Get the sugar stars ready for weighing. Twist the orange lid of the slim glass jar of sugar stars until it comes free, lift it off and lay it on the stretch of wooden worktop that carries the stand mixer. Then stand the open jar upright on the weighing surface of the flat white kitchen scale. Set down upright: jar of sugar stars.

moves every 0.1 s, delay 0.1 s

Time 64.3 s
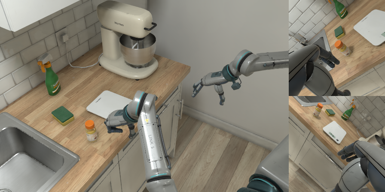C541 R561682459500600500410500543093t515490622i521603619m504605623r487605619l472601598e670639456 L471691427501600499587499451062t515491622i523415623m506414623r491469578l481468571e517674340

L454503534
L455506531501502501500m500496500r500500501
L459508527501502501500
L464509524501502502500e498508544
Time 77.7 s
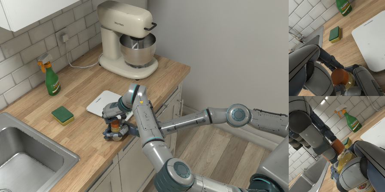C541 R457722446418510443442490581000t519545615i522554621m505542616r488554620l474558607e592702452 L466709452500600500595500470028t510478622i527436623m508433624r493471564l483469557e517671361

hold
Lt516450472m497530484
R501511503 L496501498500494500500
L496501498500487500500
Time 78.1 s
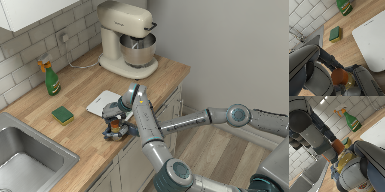C541 R457722446418511443442491581000t519546615i522554621m505542616r488554620l474560607e592702452 L466709452500600500596500471028t510478622i526436623m507433624r493471564l483469557e517671361

L496501497500486500500t517450472i493531488
L496501498499491500500
Lt520450471m498531483
hold
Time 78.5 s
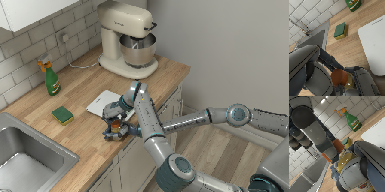C541 R457722446419511442441490580000t519546615i522554621m505542616r488554620l474560608e593701452 L466709452499600500598501483028t508478622i526437623m507433624r493471564l483469557e518669364

L496501497
L496501497500494499500
L496501496500488499500
L496501496499488500500
hold
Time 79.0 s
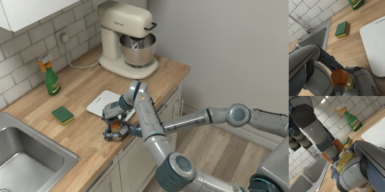C541 R457722446419511442441490580000t519546615i522554621m505542616r488554620l474561608e593701452 L466709452500600501599500489028t508478622i526437623m507433624r493471564l483469557e518669365

L496501497499495500500t522449470
hold
hold
L496501495499491499500
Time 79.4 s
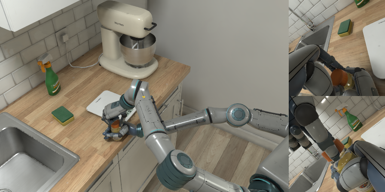C541 R457722445419511442441490580000t519546615i522555621m505542616r488554620l474561608e593701452 L466709452500600501600500493028t507478622i526437623m507433624r493471564l483469557e519668366

R500511505 L496500494499486499500
L496500495499489500500
hold
hold
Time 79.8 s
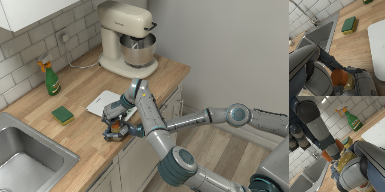C541 R457722445419511442441490580000t519546615i522555621m505542616r488554620l474561608e593701452 L466709451500600500600500502028t507478622i526437623m507433624r493471564l483469557e520667368

Lm497532482
L496501496499495500500
L496501495499490500500
L496500494499486499500e503499509
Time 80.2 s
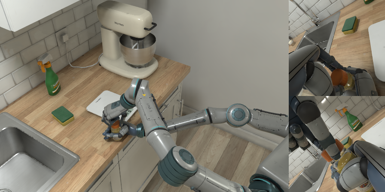C541 R457722445419511442441490580000t519546615i522555621m505542616r488554620l474561608e593701452 L466709451500600500600500503028t507478622i526437623m507433624r493471564l483469557e520667368

L496501495499489499500
hold
L497501496499496500500
hold
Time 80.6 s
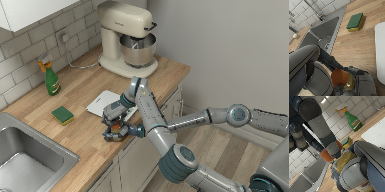C541 R457722445419511442441490580000t518547615i522555621m505542616r488554620l474561608e593701452 L466709450500600501599500513028t508478622i526437623m507433624r493471564l483469557e521667370

L497501497499495500500
L497501496499491500500
L497501495499487500500t522449469m498533481
L497501495499489500500
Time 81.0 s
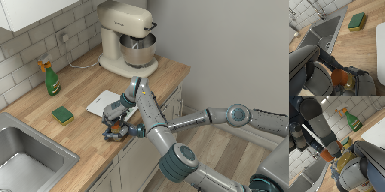C541 R457722445419511442441489580000t518546615i522554621m505542616r488554620l474562608e593701452 L466709450500600501598500519028t508478622i526437623m507433624r493471564l483469557e522666372

hold
hold
R500510507 L497501495499489500500
L498501495498482500500
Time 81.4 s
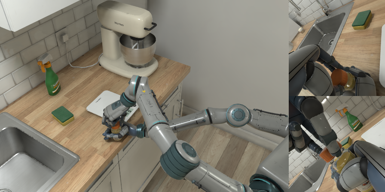C541 R457722445419511442441489580000t518546615i522554621m505542616r488554620l474562608e593702452 L466709450500600501597500523028t508478622i526437623m506433624r493471564l483469557e522666373

R500510507t504529481l499497500 L498501496498486500500
R500510507
Rl499495499 L497501496499496500500
Rl499492499
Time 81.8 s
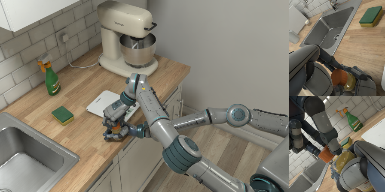C541 R457722445419511442441488580000t519546615i522554621m505542616r488554620l474566608e593702452 L466709449500600501593499537028t508478622i526437623m506433624r493471564l483469557e524665377

Rl499493499 L497501497499495501500
Rl498497500 L498502497498489501500
R499511507 L499502496498483500500
L499502497499487500500
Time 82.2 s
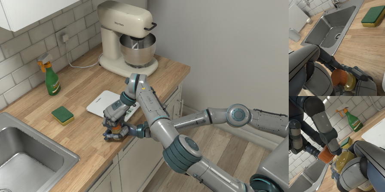C541 R457722445419511442441488580000t518546615i522554621m505542616r488554620l474564608e593702452 L466709448500600501590500544028t508478621i526437623m506433624r493471564l483469557e525664380

Rl499495500 L498502498m499533480
Rr500495498 L498503498498496500500
Rl499494499 L498503499
Rl499492499
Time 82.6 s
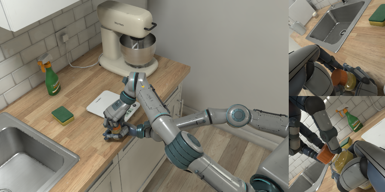C541 R457722445419511443441488580000t518546615i522554621m505542616r488552619l474565608e593702452 L466708448500600501587499550028t508478622i526437623m506433624r493471564l483469557e526664381

Rr500499499l499493499 L498503499498496500500
Rl498497500 L498503498498490500500e502504510
R500512507r501498499 L498503498499484499500
Rr501497499 L497503499499487499500
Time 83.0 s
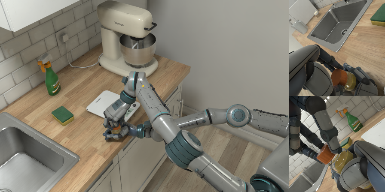C541 R457722445419511443441488580000t518546615i522554621m505542616r488550618l474563608e593702452 L466708448500600501584500554028t508478621i526437623m506433624r493471564l483469557e526665383

Rl499494499 L498502499498493500500
hold
hold
Rl498498500 L498502499498489500500
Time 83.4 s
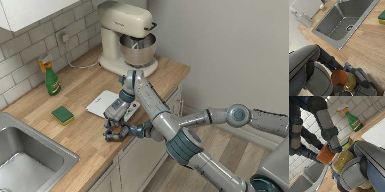C541 R457722445419511442441488580000t518546615i522554621m505542616r488549617l475562608e593702452 L466709448500600501579499561028t506478621i526438623m506433624r493471564l483469557e527666386

R499512507 L498502499498482500500
L499502500498486500500
hold
R499512506 L498502499
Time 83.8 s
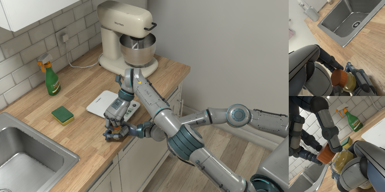C541 R457722445419511442441489580000t518547615i522554621m505542616r488549617l475563608e593702452 L466709448500600501570499571027t504478621i525438623m506434624r493471564l483469557e529668391

hold
L498502500499496500500
L498502500499490500500
L499502500499485500500
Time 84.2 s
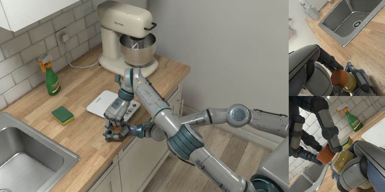C541 R457722445419511442441489580000t518547615i522554621m505542616r488549617l475563608e593702452 L466709448501600501568499573027t503478621i525438623m506434624r493471564l483469557e530669393

L499502500499488500500
hold
hold
hold
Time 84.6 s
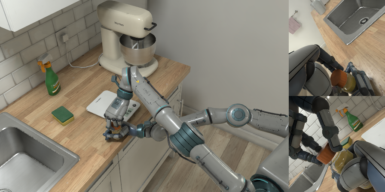C541 R457722445419511442441489580000t518547614i522554621m505542616r488549617l475563608e593702452 L466709448500600501561499579026t501478620i525439623m506434624r493471564l483469557e531670396

R498512507495505500500 L501503501
R498512508495508500500 L503504501
R498513508495507500500
hold
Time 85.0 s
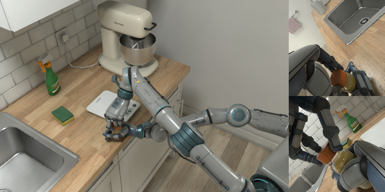C541 R457722445417511445444488582000t518547614i522554621m505542616r488549617l475563608e592701452 L467709448500600501561499580026t501477620i525438623m506434624r493471564l483469557e531670396

hold
L501504501498497500500
hold
R499512506494504499500 L501504502
